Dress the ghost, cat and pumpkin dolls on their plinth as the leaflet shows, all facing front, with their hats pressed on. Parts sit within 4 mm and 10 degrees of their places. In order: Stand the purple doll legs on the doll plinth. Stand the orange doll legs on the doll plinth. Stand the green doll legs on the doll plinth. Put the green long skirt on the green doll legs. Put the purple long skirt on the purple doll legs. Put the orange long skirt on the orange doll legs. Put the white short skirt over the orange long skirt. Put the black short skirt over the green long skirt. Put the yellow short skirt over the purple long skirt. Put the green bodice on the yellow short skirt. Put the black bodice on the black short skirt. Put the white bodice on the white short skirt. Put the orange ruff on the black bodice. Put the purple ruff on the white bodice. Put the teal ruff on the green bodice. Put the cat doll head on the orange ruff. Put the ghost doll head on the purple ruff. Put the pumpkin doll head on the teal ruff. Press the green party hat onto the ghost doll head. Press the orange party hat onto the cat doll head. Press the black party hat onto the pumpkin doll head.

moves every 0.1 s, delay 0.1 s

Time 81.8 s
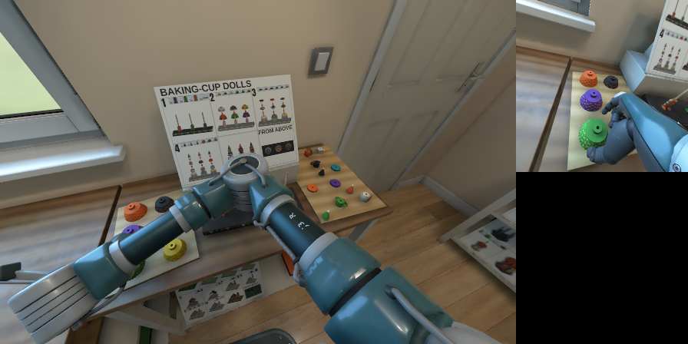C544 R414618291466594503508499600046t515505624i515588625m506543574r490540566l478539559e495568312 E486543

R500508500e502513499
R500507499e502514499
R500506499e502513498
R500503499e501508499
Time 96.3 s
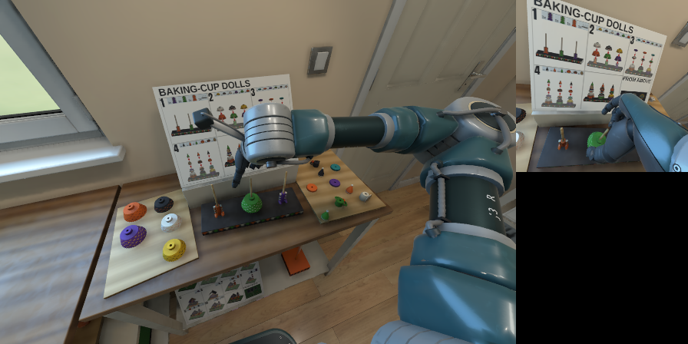C544 R485579331466594505513500599045t515505625i515588625m506544574r490540566l479539560e580539312 E486543

R453499478500496500500e451488517
R453502481
R454505485
R454507488
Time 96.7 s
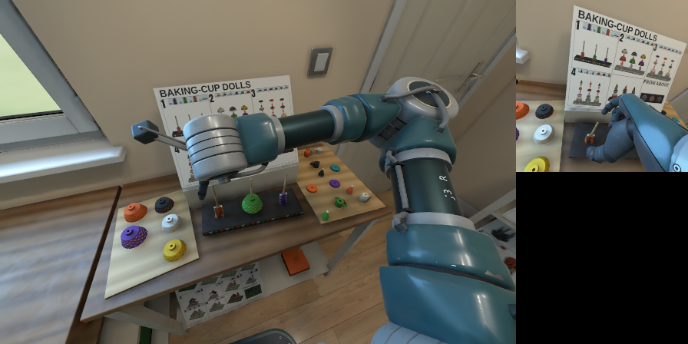C544 R466579323466594503509500600045t515505625i515588625m506544574r490540566l479539560e559534320 E486543

R454508489
R453507489
R451507488
R452508488
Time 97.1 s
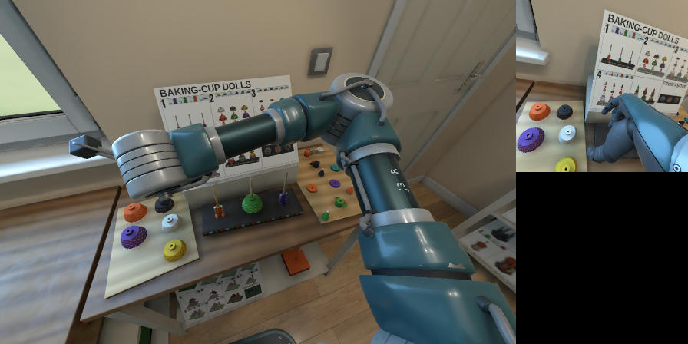C544 R446582318466594503509500600045t515505625i515588625m506544574r490540566l479539560e537534322 E486543

R454510488
R458518490
R462526493
R465532495e467532496
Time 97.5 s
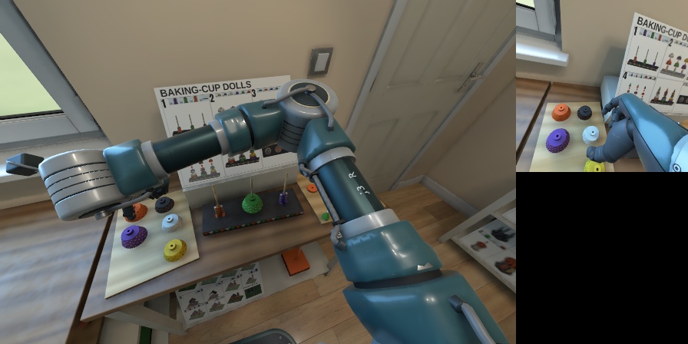C544 R427588314467594503509500600045t515505625i515588625m506544574r490540566l479539560e517536320 E486543

R467535496e469538495
R470534496e473540494
R474530496e478535493
R479528497
